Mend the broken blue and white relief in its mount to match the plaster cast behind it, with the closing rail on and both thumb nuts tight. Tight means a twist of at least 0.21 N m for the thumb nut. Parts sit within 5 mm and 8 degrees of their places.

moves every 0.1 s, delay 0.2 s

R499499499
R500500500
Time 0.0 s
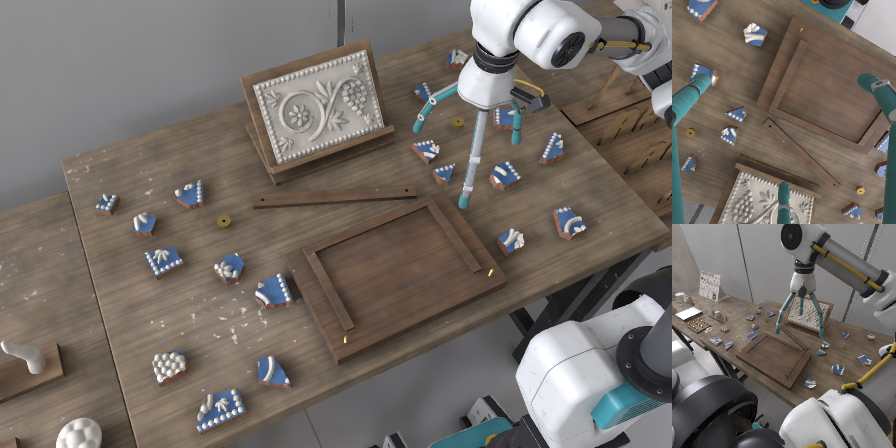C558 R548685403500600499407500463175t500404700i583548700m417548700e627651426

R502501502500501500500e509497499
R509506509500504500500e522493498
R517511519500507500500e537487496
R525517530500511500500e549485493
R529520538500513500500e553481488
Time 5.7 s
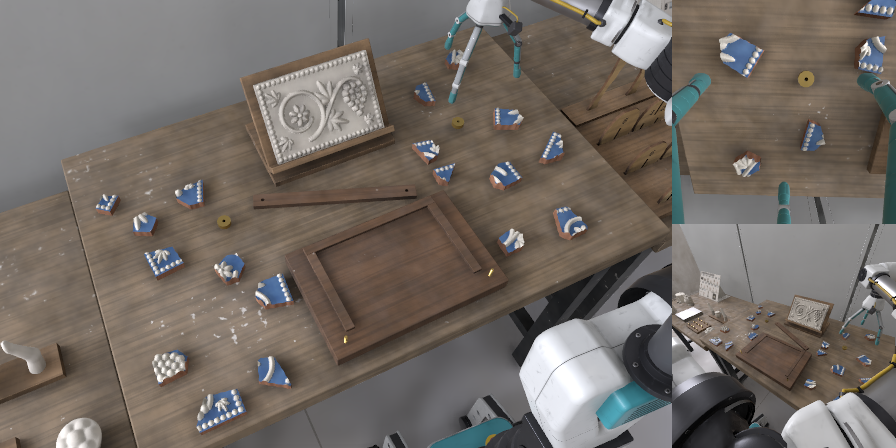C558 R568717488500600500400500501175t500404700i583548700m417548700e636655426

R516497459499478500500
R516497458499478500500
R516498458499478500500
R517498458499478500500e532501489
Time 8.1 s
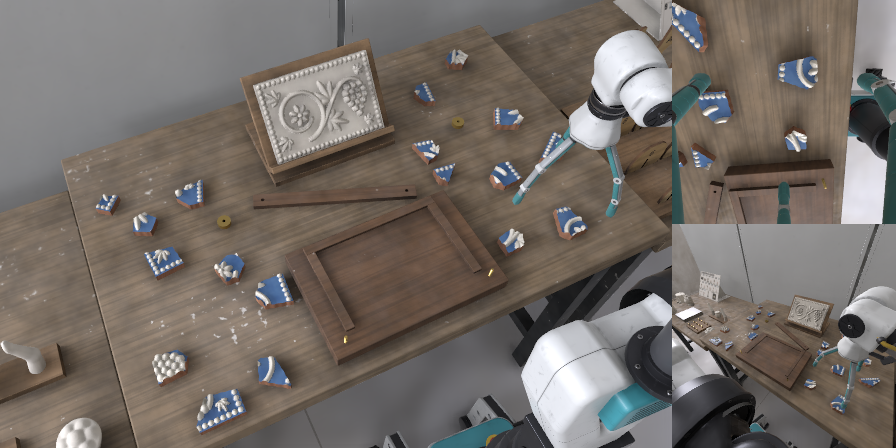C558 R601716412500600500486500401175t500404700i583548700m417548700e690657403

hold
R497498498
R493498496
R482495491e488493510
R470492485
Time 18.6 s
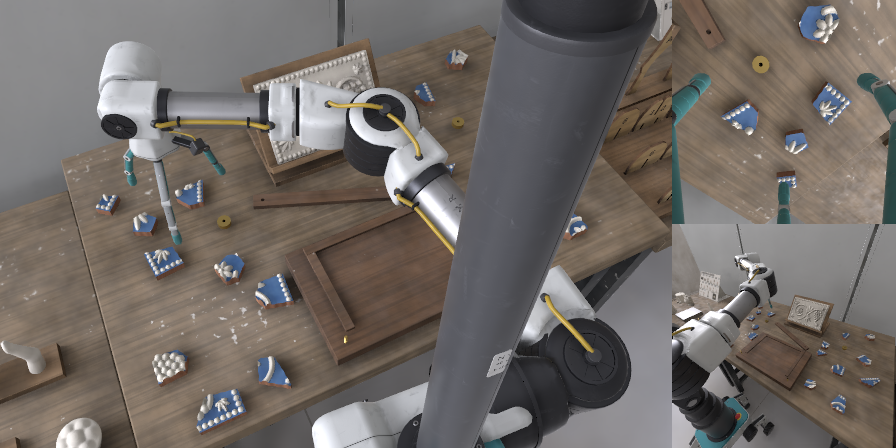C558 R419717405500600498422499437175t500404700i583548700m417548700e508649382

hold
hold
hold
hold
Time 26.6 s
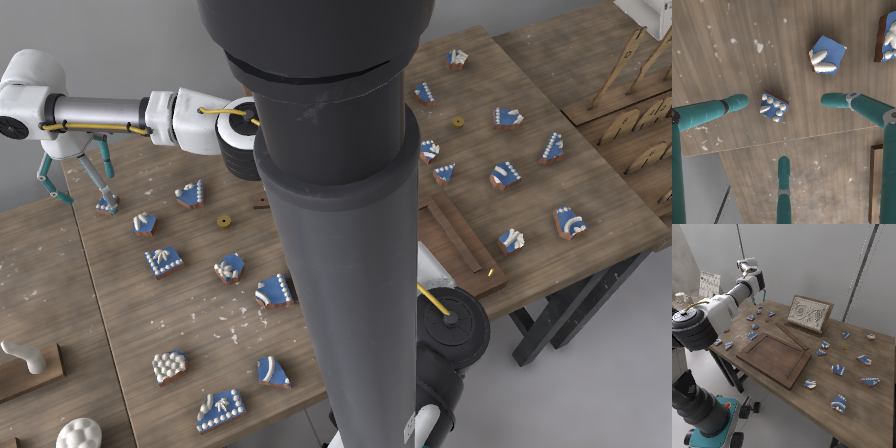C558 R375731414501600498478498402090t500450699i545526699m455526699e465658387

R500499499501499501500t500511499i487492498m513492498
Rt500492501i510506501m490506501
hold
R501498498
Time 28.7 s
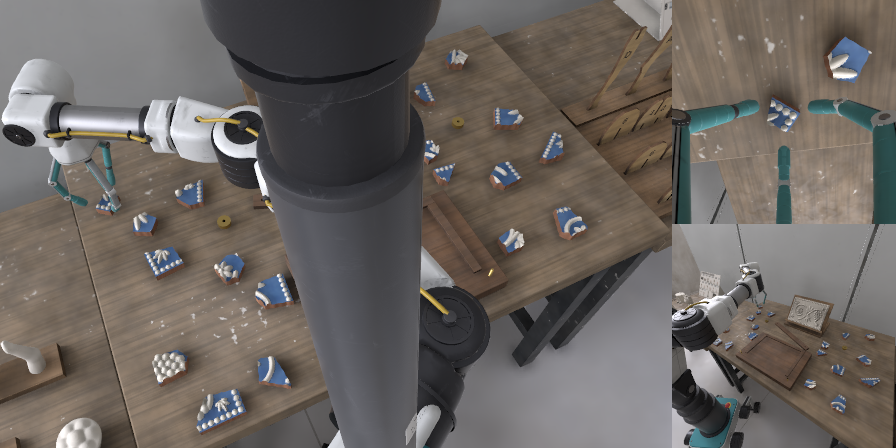C558 R376738417501600499481499402063t500461700i533519699m467519699e463662386

R501507498
hold
hold
hold
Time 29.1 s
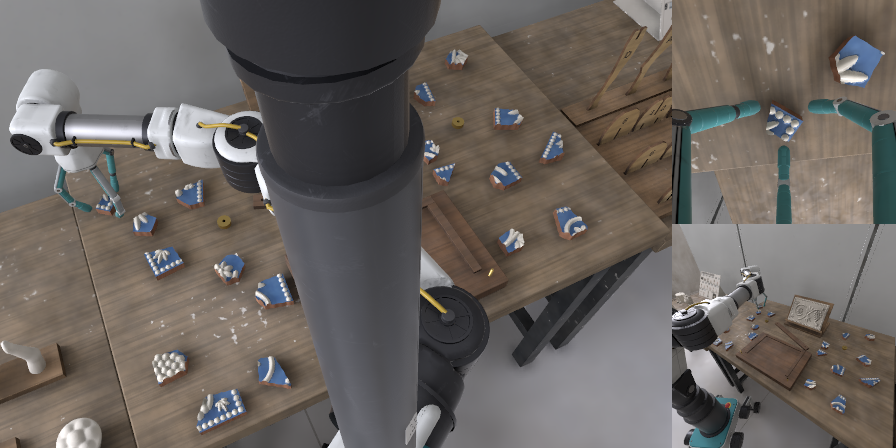C558 R376743417501600499481499402063t500463699i533519700m467519700e463664386

Rt500505500i496497500m504498500
hold
Rt500505500i496498500m504497500
Rt500505500i495498500m505497500
Rt500505500i495498500
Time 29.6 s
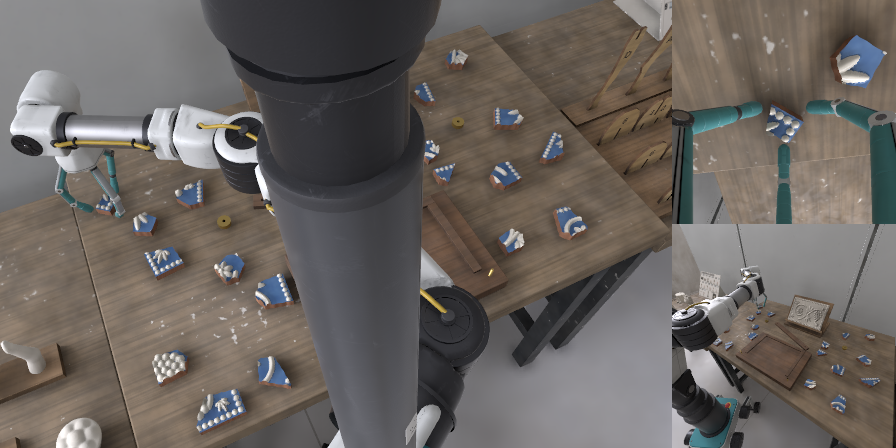C558 R376744417501600499481499402056t500466699i530517700m470517700e463665386

Rt500505500i495497500m505498500
Rt500505500i496497500m505498500
Rt500505500i496497500m505497500
Rt500505500i495497500m505497500
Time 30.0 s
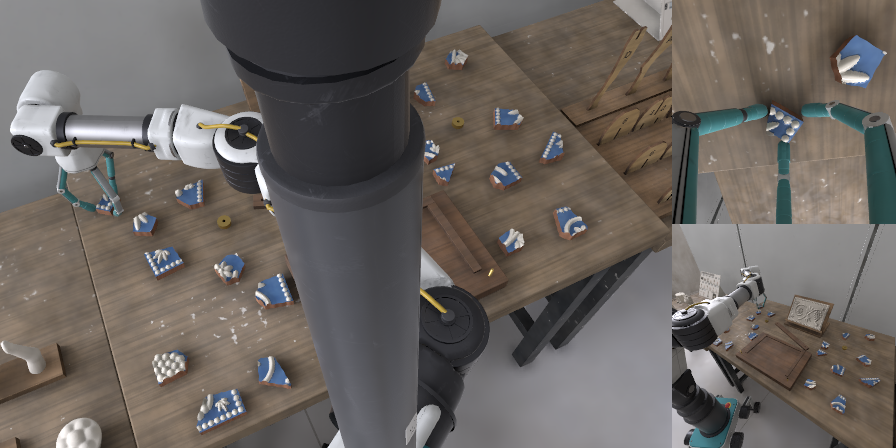C558 R376744417501600499481499402044t500472699i525514700m475514700e463665386

Rt500505500i495498500m505497500
Rt500501499i498499499m502499499
Rt500507498i490495497m510494497
Rt500513496i483490494m518490494
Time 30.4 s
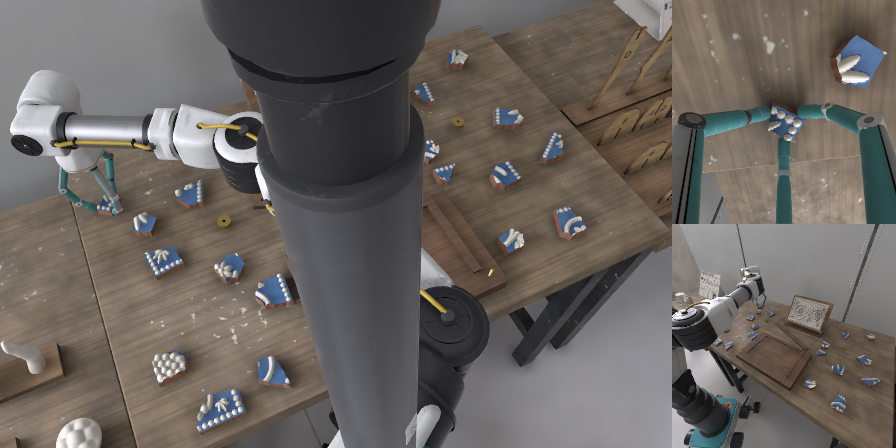C558 R376744417501600499481499402035t500477700i521512700m479512700e463665386

Rt500516495i478488492m522488492
Rm522489492
Rt500509497i478491492m522491492
Ri477491492m523492492
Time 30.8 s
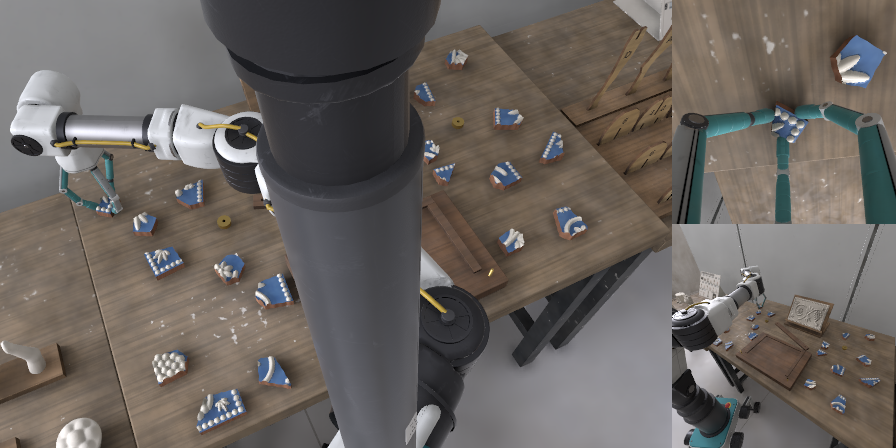C558 R376744417501600499481499402027t500483698i520509699m481509699e463665386

Rt500508498i477492492
R501497498m523493492
R501495498
R501487497
R501476495501501500500i476493492m524493492
R504469490500504500500
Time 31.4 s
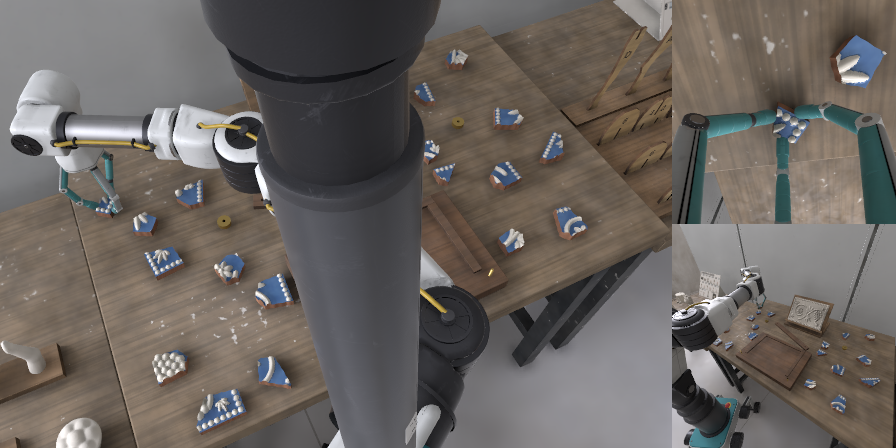C558 R376743417501600499481499402026t500484697i519509699m481509699e463665386

R509469484500509500500e513483510
R514475477500515500500t500507498i477494492m524494492
R520484472500519500500m524495492
R522490467500521500500i477495492
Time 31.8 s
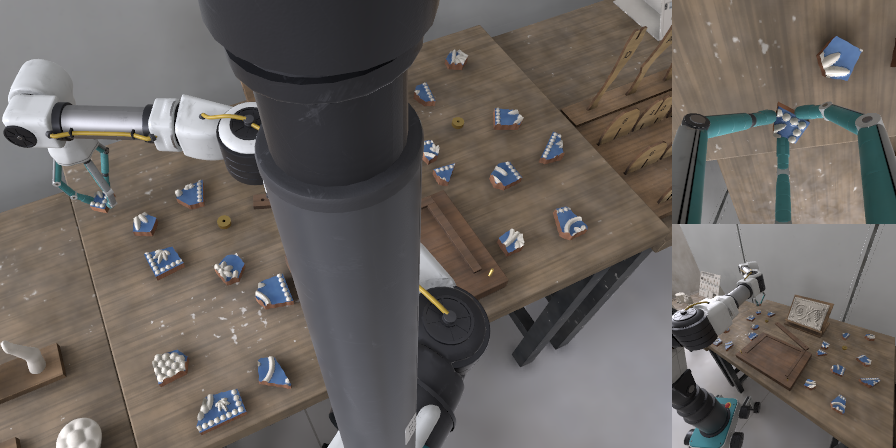C558 R377735415500600499477499403026t500484697i519509699m481510699e466660388

R523493465499522500500t500506498
R523493465499523500500i476495492e524493513
R523494465499523499500
R523493465499523499500t500505499m524495492
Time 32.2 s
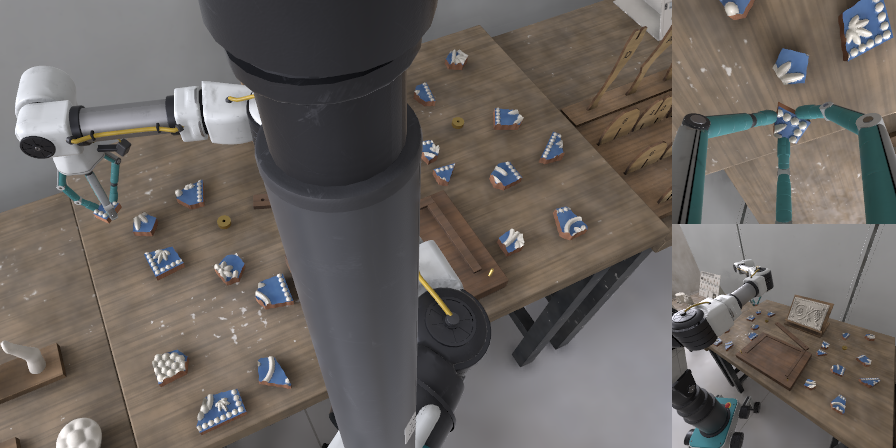C558 R384731405500600500455500411026t500485697i520510699m481510699e476656396

R523494464499523499500t500504499
R522494465500523500500
R522492465500523500500i475495492e516492507
R522492465500523500500t500504499
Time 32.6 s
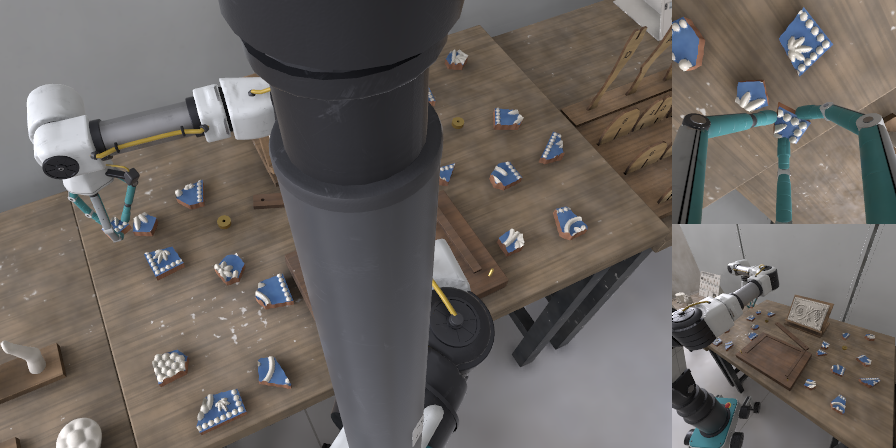C558 R392729393500600499432499427026t500485697i520510699m481511699e484653400

R521492464499523499500
R521492465499523499500t500503499
R522492465499523500500i475496492m525496492
R522493465499523500500e511492503
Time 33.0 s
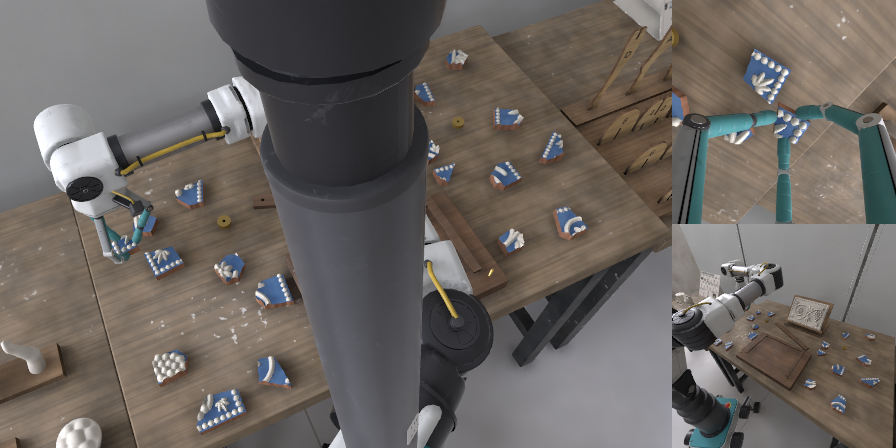C558 R399727382499600500414499448027t500484697i520510699m481511699e490651402

R522494466500523500500
R522493465500523499500t500501500i478497493m521497493
R522493464500523499500t500498501i482498495m517497495
R522493464499523500500
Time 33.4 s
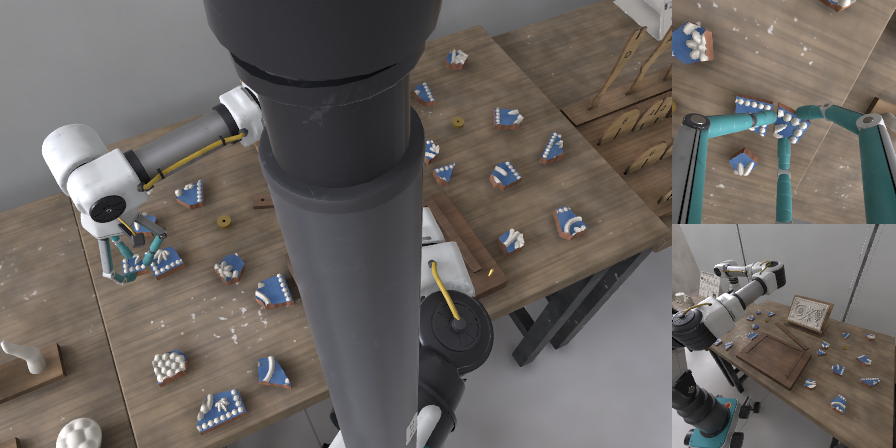C558 R406725370499600499404499474027t500484697i520511699m481511699e494648403

R522494464499523500500i480496493m520496493
R522494464499523500500t500503499i489494497m511494497
R522493465500523499500t500502499i491496497m508496497e503489498
R522493466500522499500i490496497m510496497
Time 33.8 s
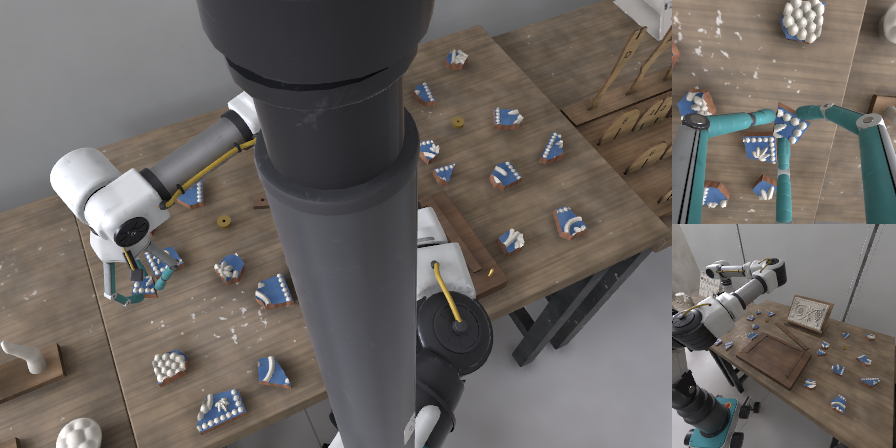C558 R414723359499600499400499501028t500483698i519511699m481511699e495645403

R522493466500522500500t500504498i487496496m513496496
R521495467499521500500t500506498i485495496m515495496
R517495470499520500500
R513495476499515500500t500505499
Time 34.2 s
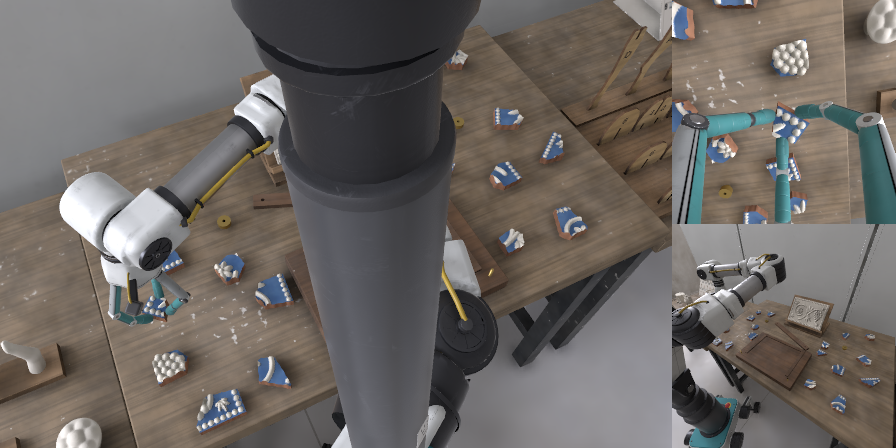C558 R422721347499600500404499527028t500483698i520509699m480509699e496641402

R509496484500509500500m515496496
R505498492500504499500e501495499
R502498497500502499500
Ri484495495
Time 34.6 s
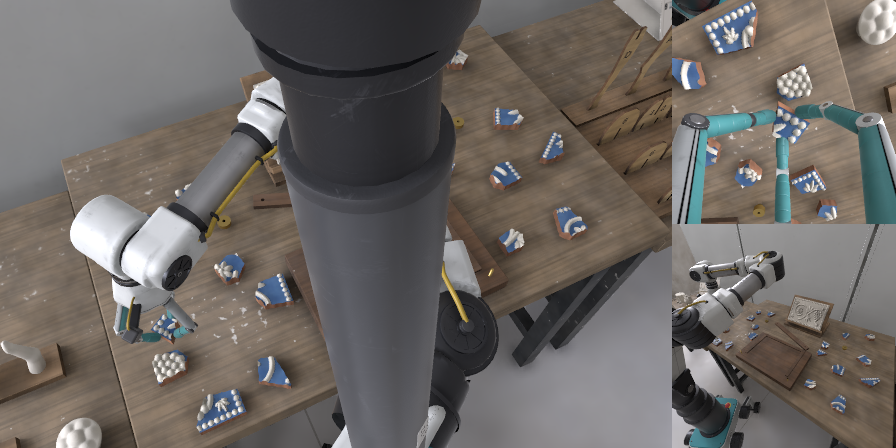C558 R427720339499600500411499546027t500484697i520509699m481509699e495639401

hold
Rt500504499m516496495
hold
hold
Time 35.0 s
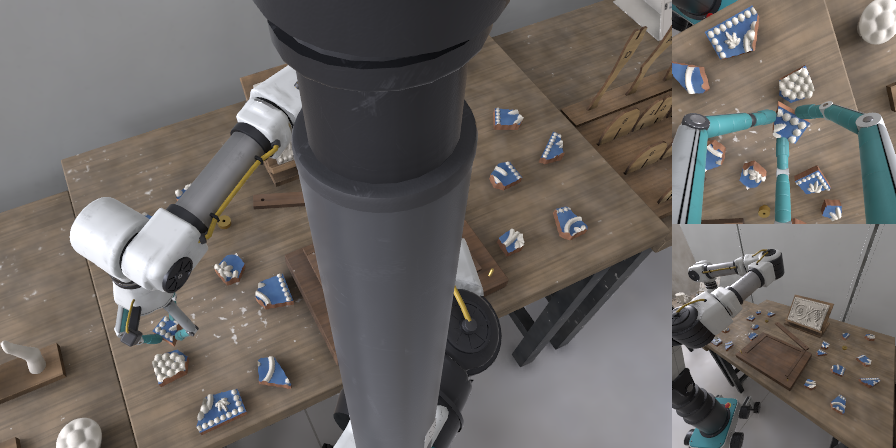C558 R428720338499600500412500547027t500484698i520510699m481509699e494637400

hold
Rm516497495 B500498493
B501495481
B501492466
